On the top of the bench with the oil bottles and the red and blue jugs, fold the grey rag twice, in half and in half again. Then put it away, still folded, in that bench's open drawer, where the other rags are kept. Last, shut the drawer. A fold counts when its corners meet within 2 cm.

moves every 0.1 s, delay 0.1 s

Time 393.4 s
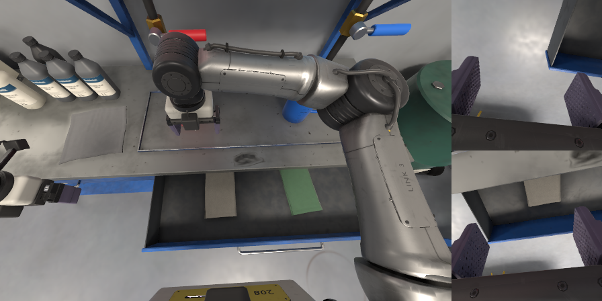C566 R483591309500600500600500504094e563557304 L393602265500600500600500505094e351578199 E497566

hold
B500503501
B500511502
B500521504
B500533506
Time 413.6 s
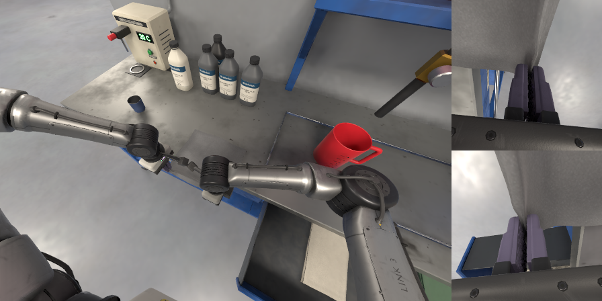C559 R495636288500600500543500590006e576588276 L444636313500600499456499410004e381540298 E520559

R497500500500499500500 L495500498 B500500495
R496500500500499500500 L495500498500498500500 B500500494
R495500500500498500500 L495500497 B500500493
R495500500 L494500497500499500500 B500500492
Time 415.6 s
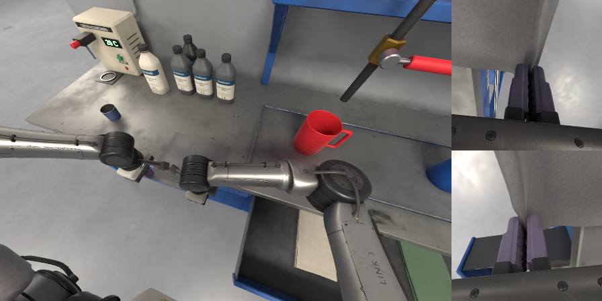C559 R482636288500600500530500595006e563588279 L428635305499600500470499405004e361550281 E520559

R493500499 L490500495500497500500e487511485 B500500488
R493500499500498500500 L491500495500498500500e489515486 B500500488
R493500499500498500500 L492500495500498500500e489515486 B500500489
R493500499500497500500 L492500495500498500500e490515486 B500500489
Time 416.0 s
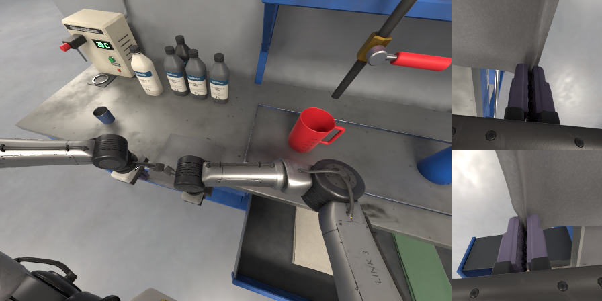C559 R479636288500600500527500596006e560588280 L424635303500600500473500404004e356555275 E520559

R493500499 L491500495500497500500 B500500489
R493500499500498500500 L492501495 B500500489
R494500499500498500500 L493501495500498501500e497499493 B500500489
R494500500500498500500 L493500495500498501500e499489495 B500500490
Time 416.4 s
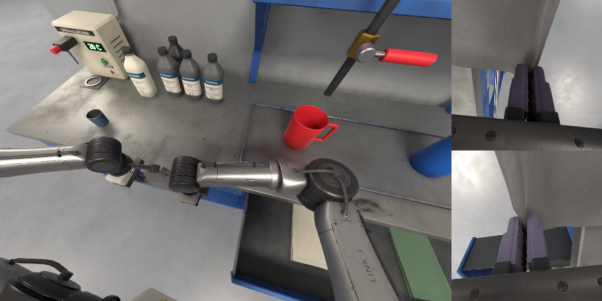C559 R476636288500600500523500597006e558588280 L421636301499600500476500403004e353559270 E520559

R494500500500498500500 L493499495499498500500e501484496 B500500490
R494500499500498500500 L493499495499498500500 B500500491
R495500499500498500500 L493500496500498500500 B500500491
R495500499 L494500496 B500500492
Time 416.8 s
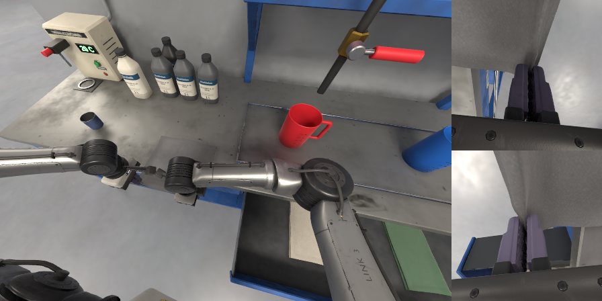C559 R474636287500600500521500598006e555588280 L419636299499600500479499402004e353552268 E520559

R495500499500499500500 L494500496500499500500 B500500492
R496500499500499500500 L495500496500498500500 B500500493
R497500499500499500500 L495500497 B500500494
R497500499500499500500 L496500497500499500500 B500500494
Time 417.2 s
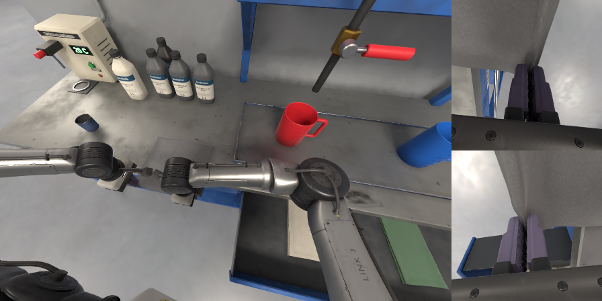C559 R472636287500600500519500598006e554588281 L416636298500600500481500402004e354547267 E520559

R497500500500499500500 L496500497499499500500 B500500495
R497500500500499500500 L497500498 B500500496
L497500498500499500500 B500500496
R498500499500499500500
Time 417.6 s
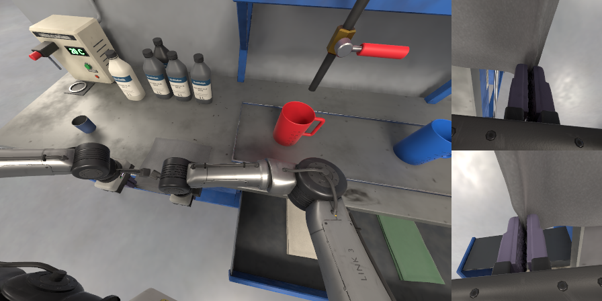C559 R471636287500600500518500598006e553588281 L415636297500600500482499402004e354544266 E520559

L499500499 B500500498
L499500499 B500500498
R499500500
hold
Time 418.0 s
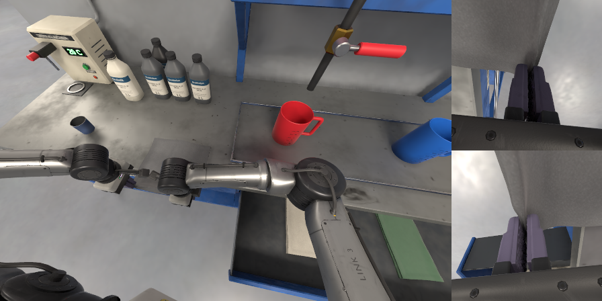C559 R471636287500600500517500599006e552588281 L415636297500600500483500402004e354544266 E520559

L499500500
hold
hold
hold
Le496506497
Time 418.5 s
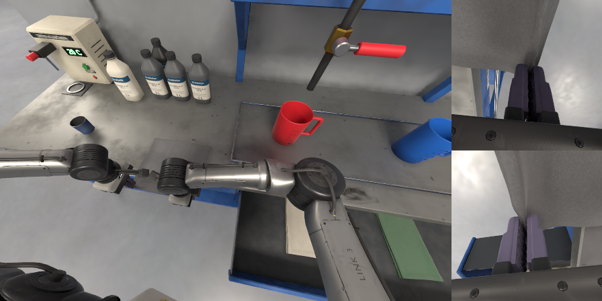C559 R470636287500600500517500599006e552588281 L414636297500600500482500402004e354543266 E520559

Le492515493
Le490521491
Le490523491
Le491520492
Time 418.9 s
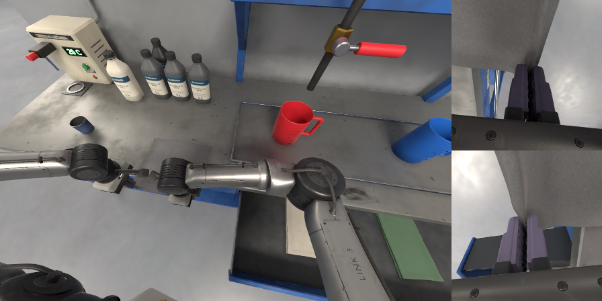C559 R470636287500600500517500599006e552588281 L414635297500600500483500402004e351550263 E520559

Le494518494
Le494515494
Le496516495
Le496514495
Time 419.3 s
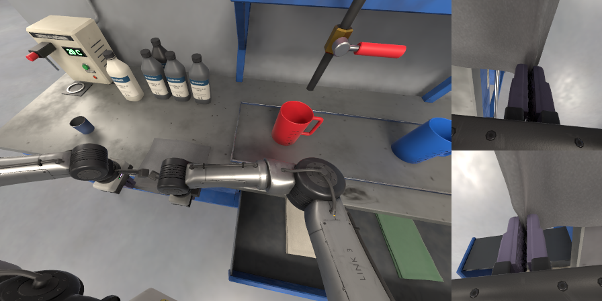C559 R470636287500600500517500599006e552588281 L414636297500600500483500402004e349557260 E520559

hold
Le498511497
hold
Le498511497
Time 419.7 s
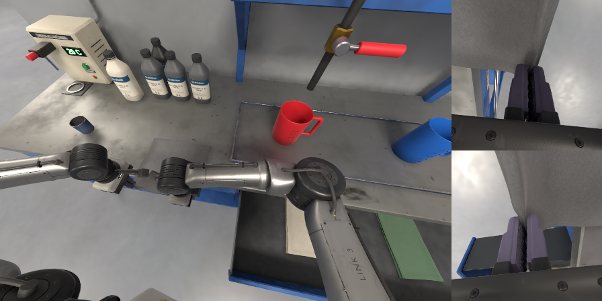C559 R470636287500600500517500599006e552588281 L415635297500600500483500402004e348561259 E520559

hold
Le497508497
Le499509498
hold
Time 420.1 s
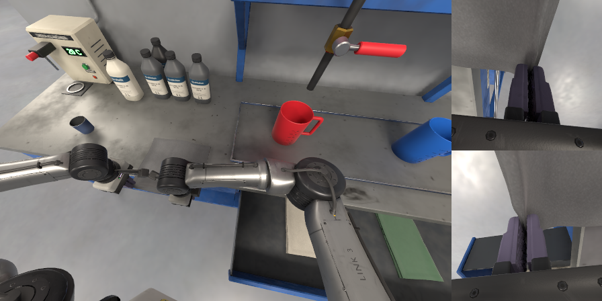C559 R470636287500600500517500599006e552588281 L414636297500600500482500402004e347565258 E520559

Le498508498
hold
Le498508498
hold
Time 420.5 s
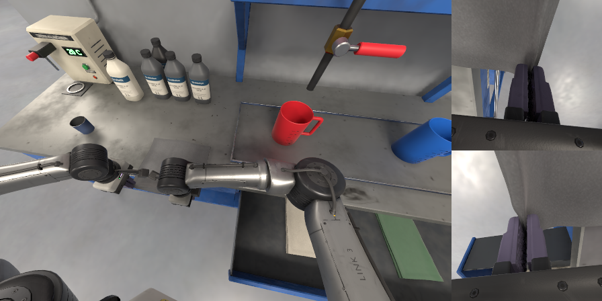C559 R470636287500600500517500599006e552588281 L414635297500600500483500402004e347568257 E520559

Re500499500 Le499508498
hold
Re499499500 Le499508498
hold
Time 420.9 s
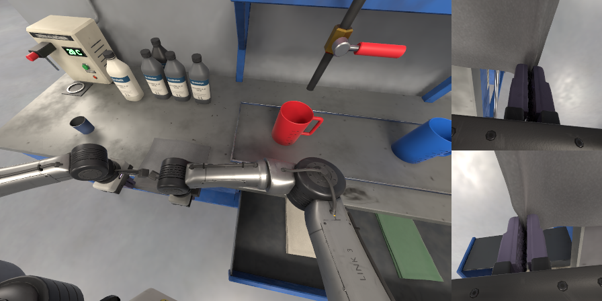C559 R470636287500600500517500599006e552588281 L414636297500600500483500402004e346570256 E520559

hold
hold
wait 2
R501500500 L502500501 B500500502
R503500501500501500500 L504500503500501500500 B500500504
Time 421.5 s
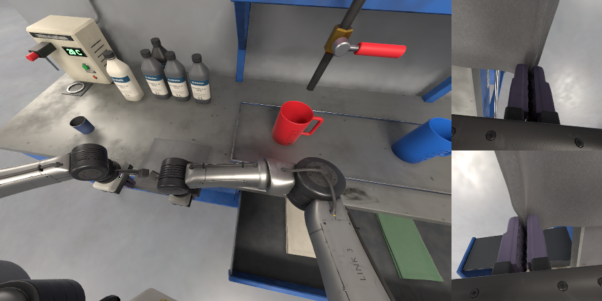C559 R470636287500600500517500599006e552588281 L415636297500600500483500402004e346571256 E520559

R505500501500502500500 L505500504500502500500 B500500507
R507500501500502500500 L506500505500502500500 B500500510
R508500501500503500500 L508500506500503500500 B500500513
R509500502500503500500 L510500507500503500500 B500500515
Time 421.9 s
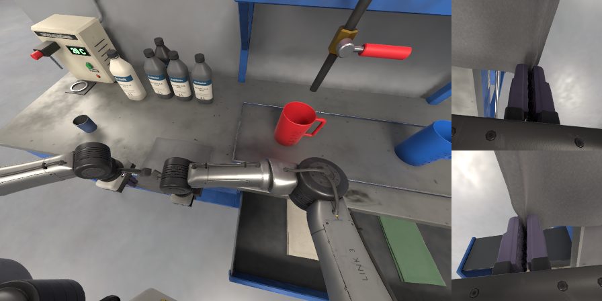C559 R473636287500600500519500598006e554588281 L417636298500600500480500402004e347572259 E520559

R511500502500503500500 L512500509500503500500 B500500517
R512500502500504500500 L514500510500504500500 B500500519
R513500502500505500500 L515500510500504500500 B500500521
R514500502500505500500 L516500510500504500500 B500500522
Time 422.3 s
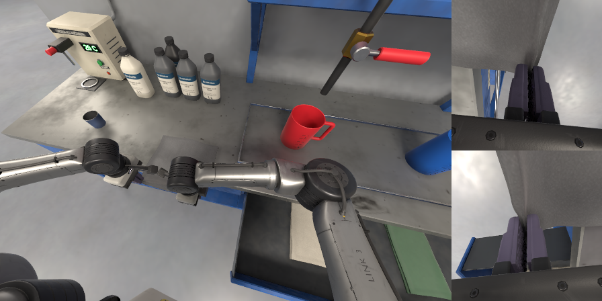C559 R477636288500600500525500597006e559588281 L422636302500600500475500403004e350573267 E520559

R514500501500504500500 L516500510500505500500 B500500523
R515500501500504500500 L517500510500505500500 B500500524
R515500501500505500500 L518500510500505500500 B500500524
R515500501500505500500 L518500510500505500500 B500500524
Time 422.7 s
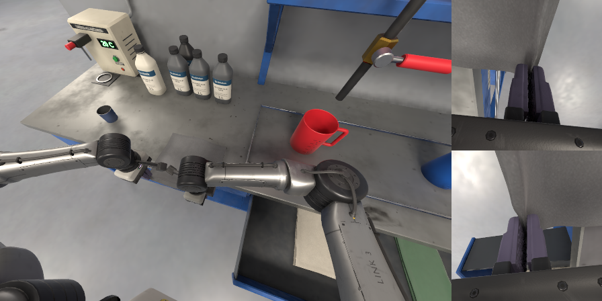C559 R483636288499600500531500595006e565589279 L429636306500600500469500405004e355575275 E520559

R515500500500505500500 L518500509500505500500 B500500524
R515500500500505500500 L517500508500504500500 B500500524
R514500500499504500500 L517500508500504500500 B500500523
R513500500499504500500 L516500508500504500500e514499518 B500500521
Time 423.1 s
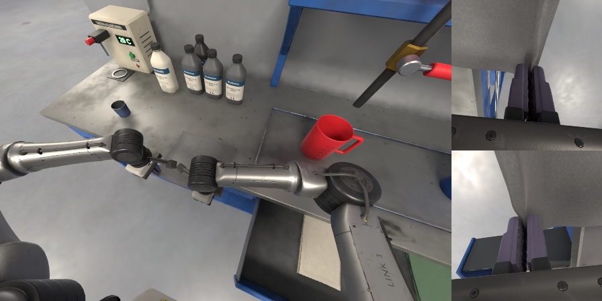C559 R489636288499600500537500593006e571589278 L437636310500600500462500407004e360576283 E520559

R512500500500504500500 L515499507500504501500 B500500519
R511500499500504500500 L513499506500504500500 B500500518
R509500499500503499500 L512500505500503500500 B500500516
R508500499500503500500 L510500503500503500500 B500500513
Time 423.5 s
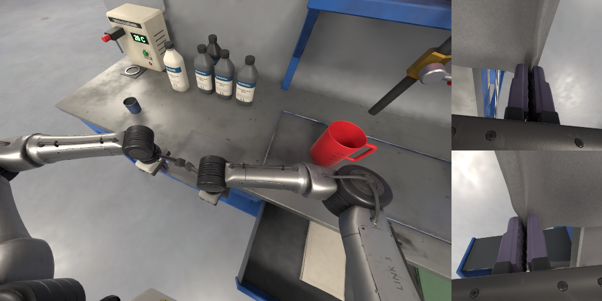C559 R494636288499600500543500591006e575589276 L443636313500600500457500410004e365576290 E520559

R507500500500502500500 L508500503 B500500510
R505500500 L506500503 B500500508
R503500500500501500500 L504500502499501500500 B500500506
hold
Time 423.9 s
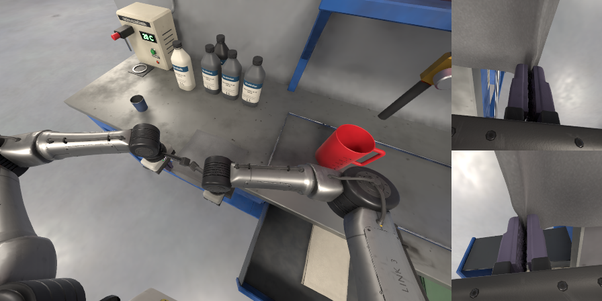C559 R496636288500600500544500590006e577589275 L446636314500600500455500411004e368577293 E520559

hold
hold
R502492504498500501500 L503491504498500501500
R504482508497500501500 L505482509497500502500
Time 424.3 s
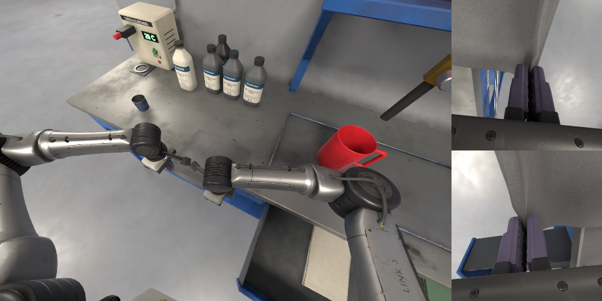C559 R497636288499600500545501589006e578589275 L446636314500600499454499411004e369576294 E520559

R508474515495501502490 L510474517495501503500
R511472519494501503500 L513473523493501504500
R514476525491502504500 L516477529491502505500
R517482529489502506500 L519483532489502506500
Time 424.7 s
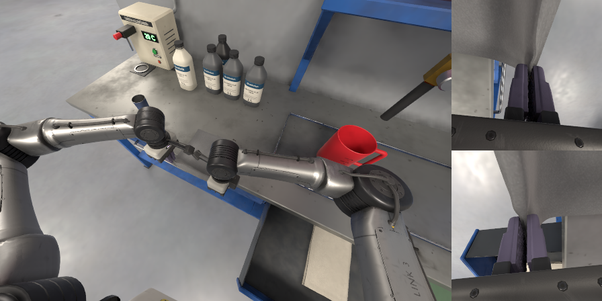C559 R499627293496600493546508589005e580585275 L450627320496600493454492412004e374574299 E520559

R519489532487503507500 L520490534488502507500
R519495534488503507500 L520495536488502506500e542496527
R519502534488502507500 L520502536489502507500
R518508532488502507500 L519507535489502507500
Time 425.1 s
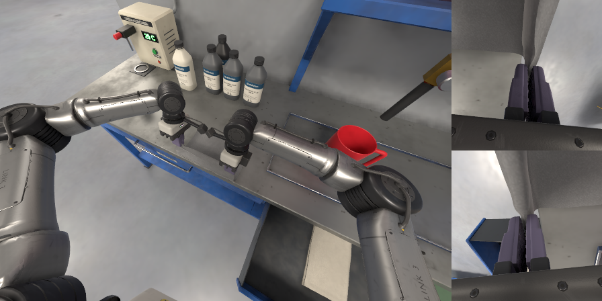C559 R507621306487596477547527584005e582585274 L458621334487596476453473416004e390572310 E520559

R517513531487502507500 L519513533488502508500e552505521
R516517529487502507500 L518517532487502508500e556501519
R514520526489502506500 L516521529489502507500e555502515
R511523521491501505500 L513523524492502506500e548503509
